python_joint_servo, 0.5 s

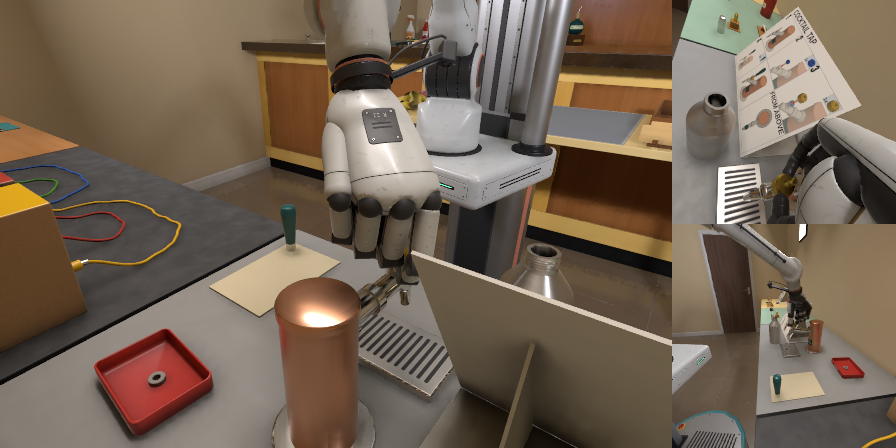R joints -26 26 94 15 47 -68, 585 347 154, -7 -13 -99, 43 89 -15, 12, tips 24 42 154, 25 88 156, 9 63 89, -14 60 80, -31 59 73. Torso joints 530. Base. Camera 888 642 415, -54 -71 -45, -79 61 -2
arm.servo_j([-0.460, 0.449, 1.642, 0.265, 0.826, -1.192])
arm.gripper.move(0.012)
arm.move_thumb(0.024, 0.042, 0.154)
arm.move_index(0.025, 0.088, 0.156)
arm.move_middle(0.009, 0.063, 0.089)
arm.move_ring(-0.014, 0.060, 0.080)
arm.move_little(-0.031, 0.059, 0.073)
torso.move(0.530)
base.move(0.000, 0.000, 0.000)

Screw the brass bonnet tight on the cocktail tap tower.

arm.servo_j([-0.536, 0.366, 1.766, -0.070, 0.585, -0.282])
arm.gripper.move(0.000)
arm.move_thumb(0.027, 0.063, 0.145)
arm.move_index(0.029, 0.068, 0.146)
arm.move_middle(0.009, 0.064, 0.089)
arm.move_ring(-0.015, 0.061, 0.080)
